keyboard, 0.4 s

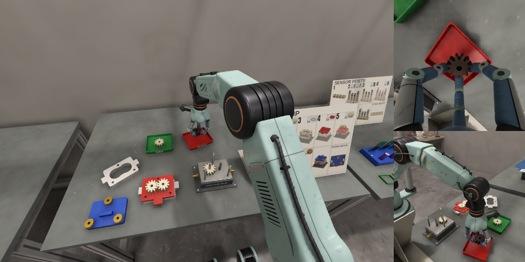R 14 557 562, 0 100 -1, 80 0 59, 33, tips 0 -32 146, 28 16 146, -9 5 146. Base. Camera 619, 0 70 71, 100 0 0

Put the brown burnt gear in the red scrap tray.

> f3 x15
